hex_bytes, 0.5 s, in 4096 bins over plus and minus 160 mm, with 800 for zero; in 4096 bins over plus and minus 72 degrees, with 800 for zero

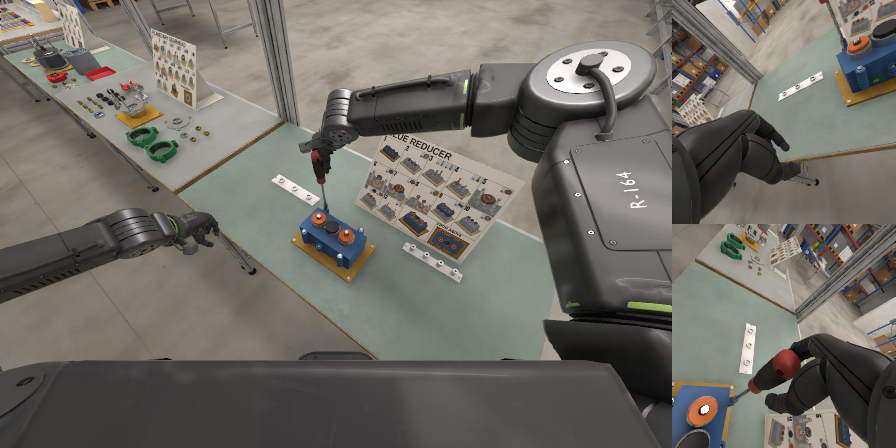R -34 403 463, 1 100 -1, -39 2 92, 37, tips 13 15 104, 20 65 106, 5 63 105, -8 33 51, -18 34 46. L -321 507 296, 0 100 0, -17 0 -99, 10, tips 13 -24 105, 13 -56 106, 5 -37 62, -9 -34 55, -18 -33 50. Base. Head 0 56. Camera 1550, 0 83 56, 100 0 0

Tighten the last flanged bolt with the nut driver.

7FD8097F67F97F521F8AE8008008007FA7E27FE80080F7FD8038038218047F38227FC801802800800800E16800800800800800800800800800800800800800800800800800800800800
